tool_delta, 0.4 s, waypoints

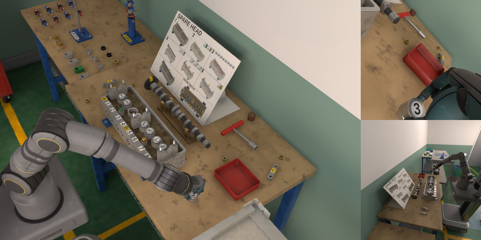R 59 1025 672, 0 100 1, 84 -1 54, 14, tips 13 21 104, 12 57 105, 6 38 53. Base. Camera 1101, 1 72 70, 100 -2 0

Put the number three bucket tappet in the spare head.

R632501383500500500486t501516496i503484495m500500500 B500500500
